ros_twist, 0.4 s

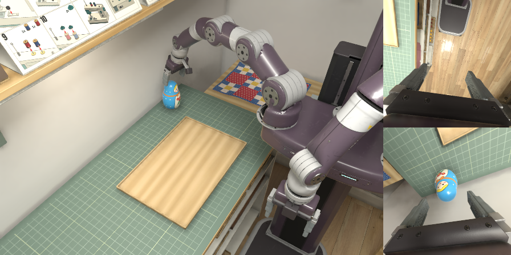R -143 -750 186, -6 -27 -96, 98 -21 0, 94. L 348 -29 299, 0 0 -100, 0 100 0, 94. Base. Camera 862 0 1071, -60 -39 -69, -55 84 0

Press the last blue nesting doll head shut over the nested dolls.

right_twist: {linear: {x: 0.051, y: 0.111, z: 0.127}, angular: {x: 0.00, y: 0.00, z: 0.00}}
right_gripper: {position: 0.094}
left_twist: {linear: {x: 0.000, y: 0.000, z: 0.000}, angular: {x: 0.00, y: 0.00, z: 0.00}}
left_gripper: {position: 0.094}
cmd_vel: {linear: {x: 0.000, y: 0.000}, angular: {z: 0.000}}
